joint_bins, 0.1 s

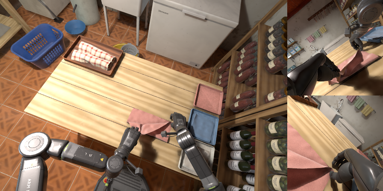R joints 68 27 -75 76 42 -52 41, 635 -100 19, 12 3 -99, 96 26 12, 22, tips 15 28 125, 21 65 125, 4 66 125, -12 66 122, -27 68 109. L joints 74 40 -95 125 7 -77 94, 477 73 90, 42 -12 -90, -90 6 -43, 0, tips 15 -41 126, 22 -49 125, 4 -48 126, -13 -47 122, -27 -49 110. Torso joints 330. Base. Camera 377 81 858, 39 5 -92, 35 -93 9

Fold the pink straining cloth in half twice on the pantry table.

128 128 128 128 128 128 128 59 128 128 128 128 128 128 128 128 128 128 128 128 128 128 128 133 128 130 122 143 133 123 0 128 128 128 128 128 128 128 128 128 128 128 128 128 128 128 128 128 128 128
